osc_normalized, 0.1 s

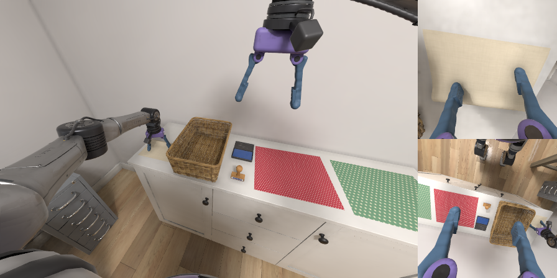R 444 3 1235, 0 0 -100, 0 100 0, 100. L 614 487 814, 0 0 -100, -42 91 0, 100. Camera 121 26 1358, 75 25 -62, 31 -95 0

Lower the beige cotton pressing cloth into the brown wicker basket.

[0.000, 0.000, 0.000, 0.000, 0.000, 0.000, -1.00, 0.000, 0.000, 0.000, -0.001, 0.006, 0.001, -1.00]
